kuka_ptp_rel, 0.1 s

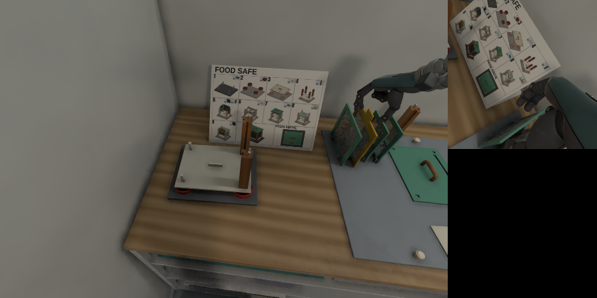R joints 49 77 -34 79 94 -69 -26, 541 -489 269, 0 0 -100, 94 35 0, 52, tips 15 13 124, 24 80 126, 7 80 125, -10 40 66, -22 39 60. Torso joints 788. Base. Head -8 49. Camera 130 -15 657, 65 -9 -76, -14 -99 0

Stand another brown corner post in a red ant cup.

PTP_REL {A1 -0.03, A2 0.07, A3 0.01, A4 0.15, A5 0.01, A6 0.03, A7 0.10}
GRIP(52.2)
SET_base({forward -3.5, left -10.1, turn_left 0.00})
